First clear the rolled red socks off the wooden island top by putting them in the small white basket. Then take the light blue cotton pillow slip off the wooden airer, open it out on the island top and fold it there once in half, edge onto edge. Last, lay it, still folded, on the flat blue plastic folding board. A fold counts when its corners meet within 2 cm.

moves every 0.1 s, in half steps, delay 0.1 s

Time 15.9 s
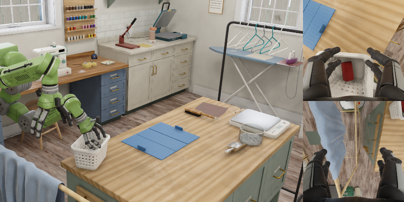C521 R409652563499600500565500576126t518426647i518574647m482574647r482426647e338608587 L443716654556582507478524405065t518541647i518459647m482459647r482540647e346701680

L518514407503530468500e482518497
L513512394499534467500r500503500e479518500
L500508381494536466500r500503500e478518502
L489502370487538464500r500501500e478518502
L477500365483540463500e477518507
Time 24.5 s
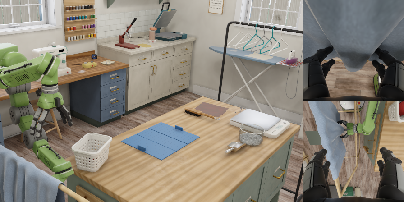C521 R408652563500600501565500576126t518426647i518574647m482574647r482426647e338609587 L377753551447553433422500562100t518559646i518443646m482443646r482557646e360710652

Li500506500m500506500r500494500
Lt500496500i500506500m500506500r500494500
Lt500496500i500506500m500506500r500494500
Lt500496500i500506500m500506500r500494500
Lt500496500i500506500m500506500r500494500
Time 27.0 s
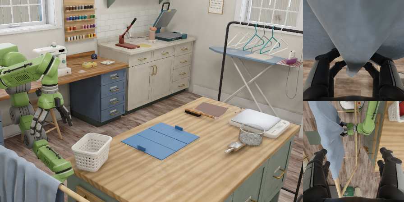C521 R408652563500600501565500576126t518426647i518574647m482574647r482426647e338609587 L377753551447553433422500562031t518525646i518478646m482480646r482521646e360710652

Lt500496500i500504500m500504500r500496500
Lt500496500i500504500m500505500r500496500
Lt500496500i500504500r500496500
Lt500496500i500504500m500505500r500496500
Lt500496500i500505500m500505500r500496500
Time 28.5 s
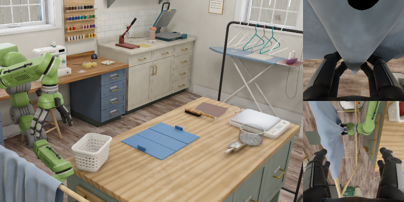C521 R408652563500600501565500576126t518426647i518574647m482574647r482426647e338609587 L377753551447553433422500562001t518508648i518492648m482492649r482511649e360710652

Lt500485492i500521489m500524488r500477489
Lt500473483i500538474m500539474r500461475
Lt500464474i500548459m500549458r500450460
Li500547461m500548459
hold
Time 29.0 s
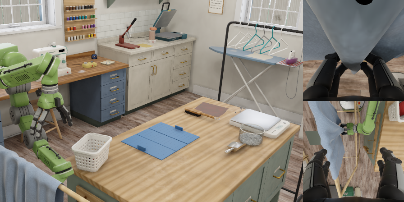C521 R408652563500600501565500576126t518426647i518574647m482574647r482426647e338609587 L377753551447553433422500562000t518507648i518493648m482495648r482510648e360710652

Lr500451461
Lt500465475
hold
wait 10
R497500503498496499500t500502500i500499500m500499500r500501500 L504494507
R502498501493490498500t500507500i500493500m500493500r500507500 L511486517
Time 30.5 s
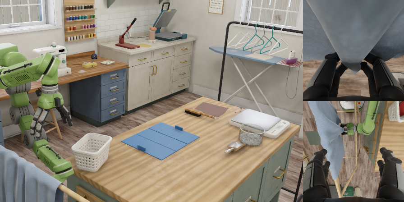C521 R409652563500600500564500577126t518427647i518573647m482573647r482426647e338608588 L377752552447553433422500562000t518507648i518492648m482494648r482510648e361710652

R509494502489480497500t500512500i500488500m500488500r500512500 L522474531
R515492502484472496500t500511500i500489500m500489500r500511500 L529466543
R521492502478468496500t500509499i500490499m500490499r500510499 L539458553
R523490501476464497500t500506500i500489500m500489500r500511500 L545452560
R521490502476462497500t500505500i500489500m500489500r500511500 L547448559500500500500
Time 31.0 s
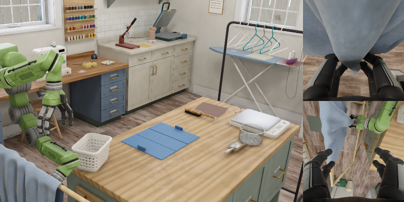C521 R414650562504599486544511589099t518442646i518557647m482557647r482443647e340611591 L386744563448553433421500562000t518507648i518492648m482494648r482510648e362709658

R518486503474462497500t500505500i500488500m500488500r500512500 L548448557501498502500
R516482506474462497500t500506500i500489500m500489500r500511500 L549450552502496501500
R514482506473462500500t500508500i500490500m500490500r500510500 L550450550502494499500
R512482507471462502500t500508500i500495500m500495500r500505500 L553448547500492500500
R509480508471464502500t500509500i500497500m500497500r500503500 L555446546500492500500
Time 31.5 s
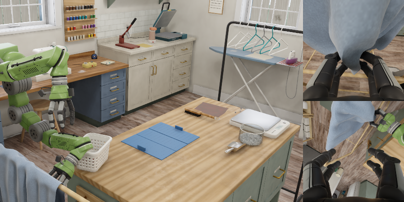C521 R420646562512593466511533594074t518452647i518542647m482542647r482458647e338604598 L400731576451553431418500558000t518507648i518492648m482494648r482510648e367704663

R507476510471466502500t500498500i500498500m500498500r500502500 L554446549500492500500
R503478512472466504500t500506500i500484498m500484498r500516498 L553446547500492500500
R500474513473466506500t500502500i500499500m500499500r500501500 L548448542500492500500
R496474514471468507500t500504500 L542456536500494500500
R491474513471470507500t500502500 L529468527500496500500
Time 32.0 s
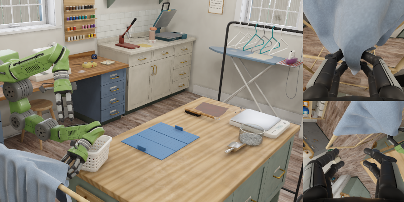C521 R423640565521583449482555582063t518457647i518537647m482537647r482463647e336611605 L414718587456553427414500552000t518507647i518492648m482494648r482510648e374705666

R487476512474474505500 L516478518
R488484510482482503500
R491490505488488501500 L501494502
R495498497500500500500 L498498499
hold
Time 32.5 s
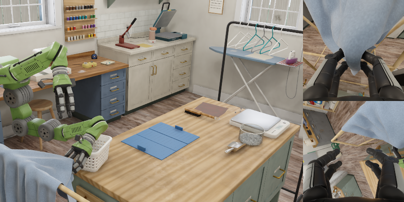C521 R422636566524578443471562573065t518459647i518540647m482540647r482460647e334615607 L416716590457553427414500551000t518507647i518492648m482494648r482510648e376706666

hold
hold
hold
hold
hold
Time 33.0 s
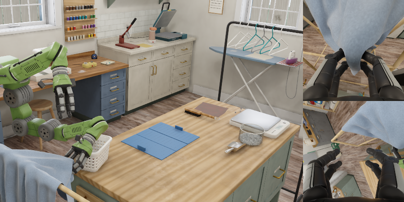C521 R422636566524578442471562572065t518459647i518540647m482540647r482460647e334615607 L417716590457553427414500551000t518507647i518492648m482494648r482510648e376706666

hold
hold
hold
hold
hold
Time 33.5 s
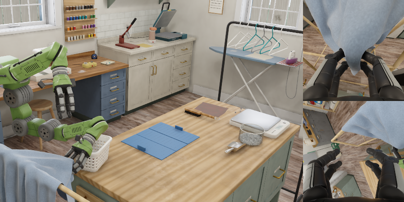C521 R422636566524578442471562572065t518459647i518540647m482540647r482460647e334615607 L417716590457553427414500551000t518507647i518492648m482494648r482510648e376706666

hold
hold
hold
hold
hold
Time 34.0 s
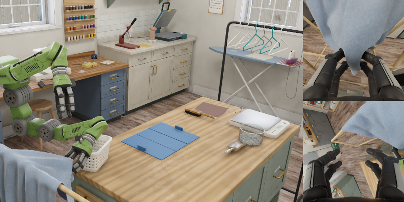C521 R422636566524578442471562572065t518459647i518540647m482540647r482460647e334615607 L417716590457553427414500551000t518507647i518492648m482494648r482510648e376706666

hold
hold
hold
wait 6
R494498502 L496496499
R494490502e504496499 L496488499e502492499
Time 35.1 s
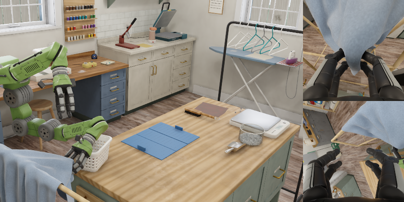C521 R422636566524578442471562572065t518459647i518540647m482540647r482460647e335615607 L417716590457553427414500551000t518507647i518492648m482494648r482510648e376706666

R494478500e501482498 L496474501e502478499
R494464500e501466498 L498462501e502462499
R494452500e508466498 L496452501e504454499
R494444500e514472498 L496442499e503448497
R496444499e518478497 L496442499e503448497
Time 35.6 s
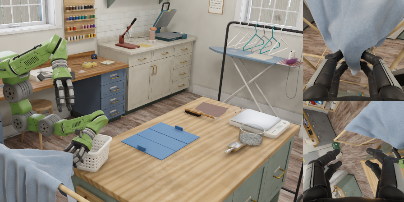C521 R422626566524578443471562573065t518459647i518540647m482540647r482460647e335607607 L416705590457553427414500551000t518507647i518492648m482494648r482510648e377696666

R496450499e510466497 L498448499e504450499
R494454500e504460499 L498452501e502452499
R494454500e504462499 L496452501e502454499
R494454500e501460498 L496452501e502454499
R494452500e503460497 L496452499e504452499
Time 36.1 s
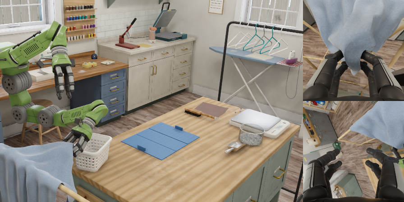C521 R422613566524578443471562573065t518459647i518540647m482540647r482460647e336596607 L417693590457553427414500551000t518507647i518492648m482494648r482510648e377684666

R493454498e499456498 L496454499e502454499
R494454500e499456498 L496454499e502454499
R494452500e501458498 L498452501e504452499
R492450500e504460499 L498448501e504450499
R492456500e501458498 L496452501e502454499
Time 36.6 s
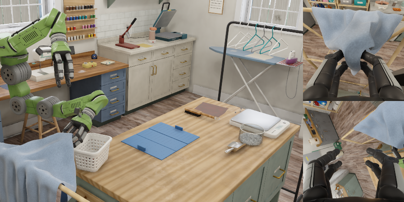C521 R422601566524578443471562573065t518459647i518540647m482540647r482460647e336584607 L417680590457553427414500551000t518507647i518492648m482494648r482510648e377671666

R494460500e498454499 L496458501e502458499
R494470500e491446498 L496470499e500464500
R494482500e494464500 L496480499
R494502500 L496500499
Re504504499
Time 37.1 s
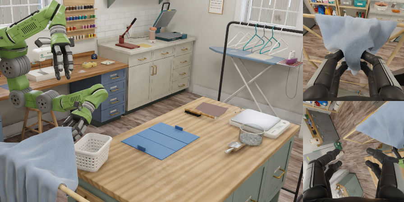C521 R422596566524578443471562573065t518459647i518540647m482540647r482460647e336577607 L416675590457553427414500551000t518507647i518492648m482494648r482510648e377666666

hold
L496496501
hold
L496496501
hold
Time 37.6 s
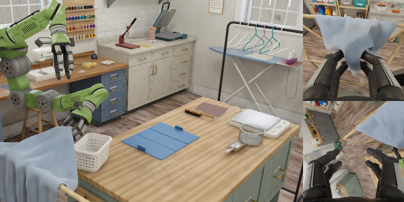C521 R422596566524578443471562573065t518459647i518540647m482540647r482460647e335576607 L417675590457553427414500551000t518507647i518492648m482494648r482510648e376665666

hold
hold
hold
hold
hold
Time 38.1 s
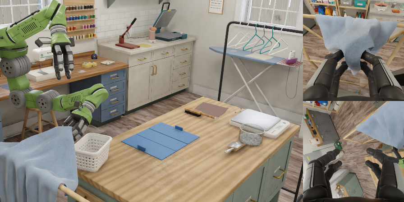C521 R422596566524578443471562573065t518459647i518540647m482540647r482460647e335576607 L417675590457553427414500551000t518507647i518492648m482494648r482510648e377665666

hold
hold
hold
hold
hold
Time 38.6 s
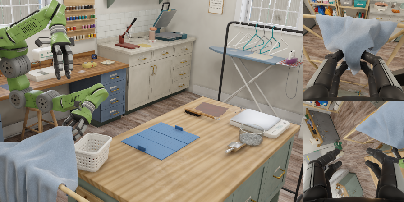C521 R422596566524578443471562573065t518459647i518540647m482540647r482460647e335576607 L417675590457553427414500551000t518507647i518492648m482494648r482510648e377665666

hold
hold
hold
hold
hold
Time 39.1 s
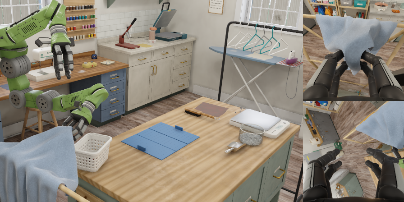C521 R422596566524578443471562573065t518459647i518540647m482540647r482460647e335576607 L417675590457553427414500551000t518507647i518492648m482494648r482510648e377665666

hold
hold
hold
hold
hold
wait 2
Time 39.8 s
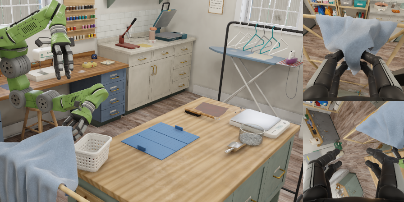C521 R422596566524578443471562573065t518459647i518540647m482540647r482460647e335576607 L417675590457553427414500551000t518507647i518492648m482494648r482510648e377665666

Re514520498
hold
hold
hold
hold
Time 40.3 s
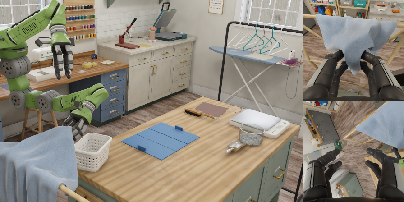C521 R422596566524578443471562573065t518459647i518540647m482540647r482460647e336578607 L417675590457553427414500551000t518507647i518492648m482494648r482510648e377665666

hold
Re561602495
hold
hold
hold
hold
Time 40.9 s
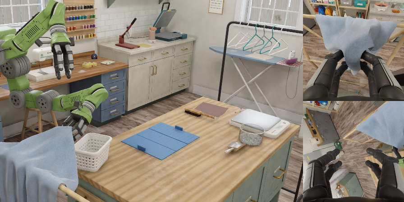C521 R423596566524578443471562573065t518459647i518540647m482540647r482460647e344591607 L417675590457553427414500551000t518507647i518492648m482494648r482510648e377665666

hold
hold
R490500501
hold
hold
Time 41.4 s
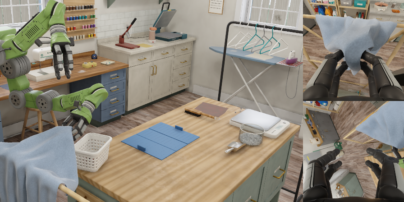C521 R422595566524578443471562573065t518459647i518540647m482540647r482460647e344591607 L416675590457553427414500551000t518507647i518492648m482494648r482510648e377665666

hold
hold
R496502501496496499500 L501492502500498500500
R501508502492492500500 L506484505500496500500
R511520503484484503500 L517472509500490500500
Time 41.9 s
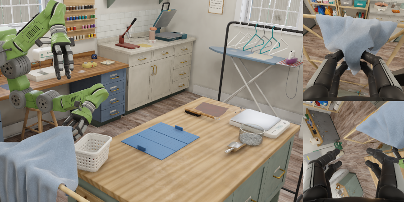C521 R423596566525577442470564571065t518459647i518540647m482540647r482460647e345595607 L417674590457553427414500550000t518507647i518492648m482494648r482510648e377665666

R518526505476476505500 L529462514498486501500
R519534507469472507500 L536454516498484501500
R513536509462470507500 L537452518498484501500
R500538508461472509500 L537450518500484500500
R490538509462474511500 L537448518500484500500
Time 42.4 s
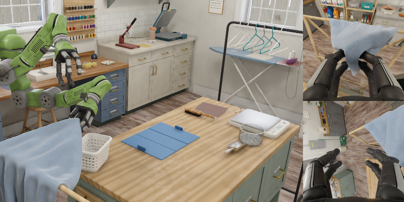C521 R428603567536563431452576544065t518459647i518540647m482540647r482460647e351621612 L427664593466552422408500540000t518507647i518492648m482494648r482510648e381660668

R479534506460478514500 L537446518498482499500
R471532507459482516500e477588519 L536448516498482499500e510490507
R464530506459484518500 L536448516498482501500e521476506
R462528505459486518500 L536448516498484501500
R460524506458488521500 L537448518500484500500
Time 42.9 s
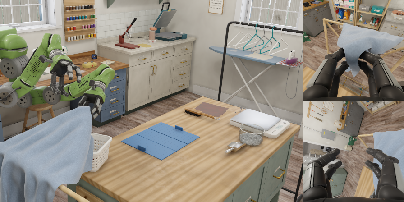C521 R423611569543542420436577506065t518459647i518540647m482540647r482460647e345646617 L437651598478551417403500526000t518507647i518492648m482494648r482510648e386653670

R458522506459490523500 L538448516500484500500
R456518507459492523500 L536446515498484501500
R456514507459494523500 L533444513498486499500
R457510509459496524500 L531444514499486498500
R457508511458498527500 L531444514499488498500
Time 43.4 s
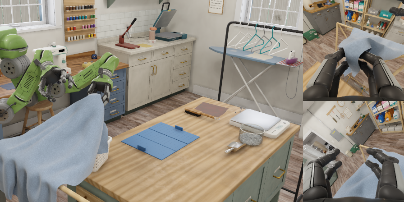C521 R413616570545520413423559474065t518459647i518540647m482540647r482460647e336665620 L448638601488550414401500513000t518507647i518492648m482494648r482510648e391644672

R461508509458498527500 L529446514498488501500
R466508512459500524500 L527452513498488501500
R471506515459500524500 L519464509
R473506516463500523500 L510476505499494498500
R482502509475500516500 L502486501
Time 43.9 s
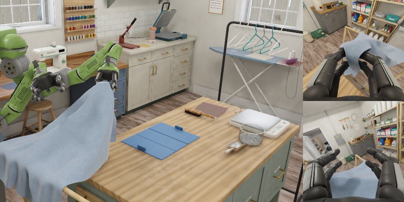C521 R404617574544498410414526457065t518459647i518540647m482540647r482460647e326678622 L456626604495550414400500505000t518507647i518492648m482494648r482510648e395636673

hold
hold
hold
hold
hold
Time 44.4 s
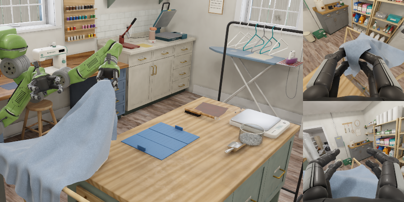C521 R403617575544494411413519455065t518459647i518540647m482540647r482460647e325679622 L456626604497550413400500504000t518507647i518492648m482494648r482510648e395636673

R494498500 L494498500
R491498498 L492498500
hold
R494498500
hold
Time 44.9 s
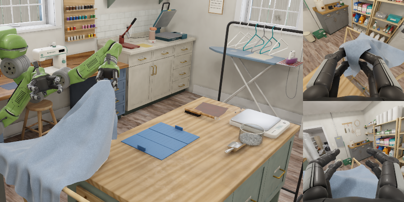C521 R403617574544494411413519455065t518459647i518540647m482540647r482460647e325679622 L456626604497550413400500504000t518507647i518492648m482494648r482510648e395636673

hold
hold
hold
hold
hold
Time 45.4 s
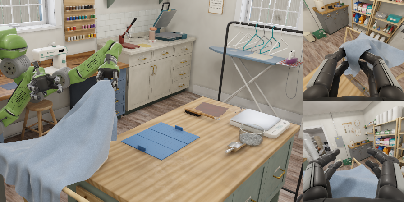C521 R403617575544494411413519455065t518459647i518540647m482540647r482460647e325679622 L456626604497550413400500504000t518507647i518492648m482494648r482510648e395636673

hold
hold
hold
hold
hold
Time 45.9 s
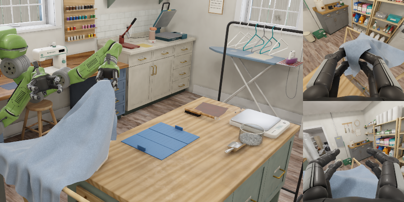C521 R403617575544494411413519455065t518459647i518540647m482540647r482460647e325679622 L456626604497550413400500504000t518507647i518492648m482494648r482510648e395636673

hold
hold
hold
hold
R490502509484500511500
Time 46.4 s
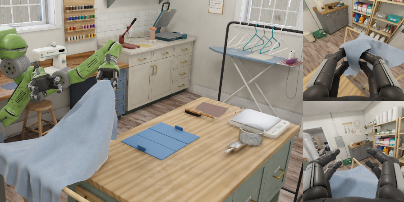C521 R403617575544494411413519455065t518459647i518540647m482540647r482460647e325679622 L456626604497550413400500504000t518507647i518492648m482494648r482510648e395636673

R484504517469500522500
R484508523462500526500
R487508527460500526500
R494514531460500526500
R497516532458500529500
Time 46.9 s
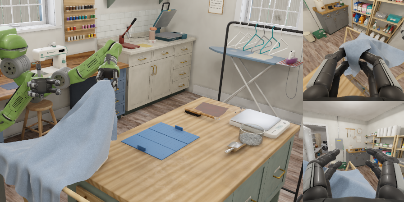C521 R401619580547479415412488454065t518459647i518540647m482540647r482460647e316687622 L456626604497550413400500504000t518507647i518492648m482494648r482510648e395636673

R502520535460500526500
R504522536460500526500
R507528540460500526500
R510530541460500526500
R513536544462498526500
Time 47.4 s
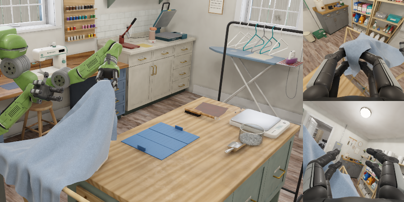C521 R403625590555463425420452465065t518459647i518540647m482540647r482460647e307694622 L456626604497550413400500504000t518507647i518492648m482494648r482510648e395636673

R514540546462496526500
R516548547460496526500
R518552547460496526500
R519558549462496526500
R517562551462494526500
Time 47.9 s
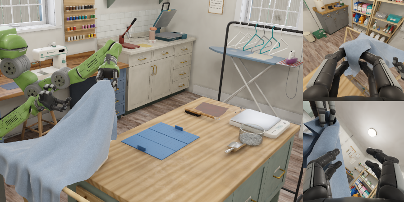C521 R408636602567454441436425485065t518459647i518540647m482540647r482460647e299699621 L456626604497550413400500504000t518507647i518492648m482494648r482510648e395636673

R517570551462494528500
R515578552462494528500
R514574548464492525500
R512566542469492522500
R509546531479494514500
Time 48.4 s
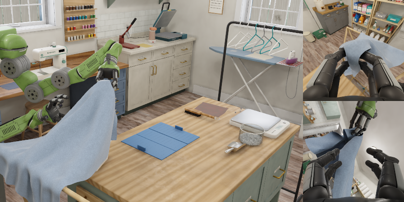C521 R414655616581456460456411509065t518459647i518540647m482540647r482460647e291703619 L456626604497550413400500504000t518507647i518492648m482494648r482510648e395636673

R504530520486496510500
hold
R496502501
R496498499
hold
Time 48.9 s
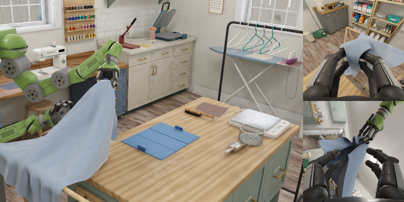C521 R416661620584458466461409516065t518459647i518540647m482540647r482460647e290703619 L456626604497550413400500504000t518507647i518492648m482494648r482510648e395636673

hold
L496498499503500497500
L496496501508502491500
L498494501514506483500
L498494499520508477500
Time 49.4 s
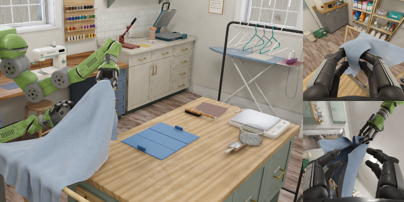C521 R416661620584458466461409516065t518459647i518540647m482540647r482460647e290703619 L456625604498555416400506506000t518507647i518492648m482494648r482510648e395634672

L498496499527510471500
L496496499530510468500
L496494499530510466500
L498494499530510466500
L498494501530510466500
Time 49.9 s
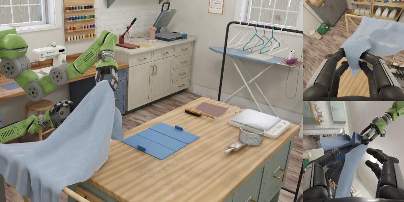C521 R415661620584458466461409515065t518459647i518540647m482540647r482460647e290703619 L457626605509573432407530520000t518507647i518492648m482494648r482510648e394628666

L498496499530510468500
L496496499530510468500e497502470
L496496499530510468500
L498496499530512466500
Re502496499 L498496499530512466500e483506472
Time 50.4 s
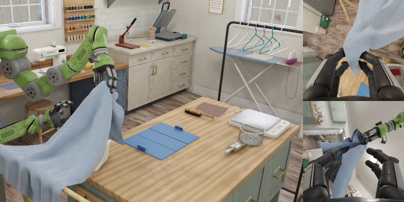C521 R416661620584458466461409516065t518459647i518540647m482540647r482460647e291704619 L458625605526583451421548539000t518507647i518492648m482494648r482510648e393628658

L496498499528510469500
L494496500523508472500e479506477
L496498499517506480500
L496498499511504488500
R498498501 L496498501507502494500
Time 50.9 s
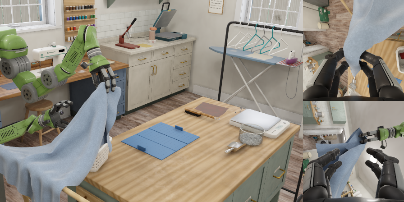C521 R415661620584458466461409515065t518459647i518540647m482540647r482460647e290704619 L458625605541584464435554554000t518507647i518492648m482494648r482510647e388630654

hold
hold
L496498499
hold
hold
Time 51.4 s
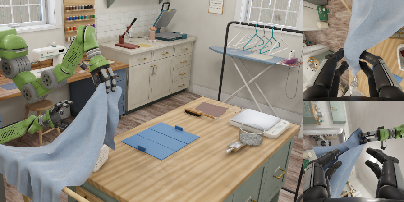C521 R416661620584458466461409516065t518459647i518540647m482540647r482460647e291704619 L459626605541584465436554554000t518507647i518492648m482494648r482510647e388630653

hold
hold
L496498501
hold
hold
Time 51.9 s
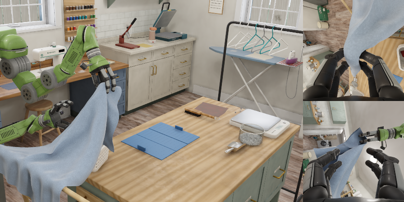C521 R416661620584458466461409516065t518459647i518540647m482540647r482460647e291704619 L459626605541584465436554554000t518507647i518492648m482494648r482510647e388630653

hold
hold
hold
hold
hold
